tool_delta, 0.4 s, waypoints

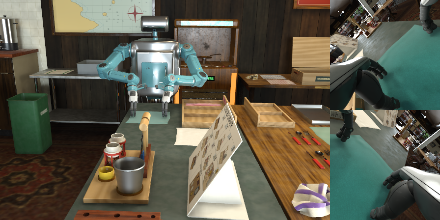R -192 578 1888, 0 100 1, 0 1 -100, 67, tips 15 6 125, 21 88 125, 4 88 125. L 5 576 1874, 0 100 0, 10 0 99, 67, tips 15 -6 125, 22 -88 126, 4 -88 126. Base. Camera 601, 0 28 96, 100 -1 0

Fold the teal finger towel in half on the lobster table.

R500501504500500500501t500500500i500500500m500500500 L500500505500500500501t500500500i500500500m500500500 B500500500
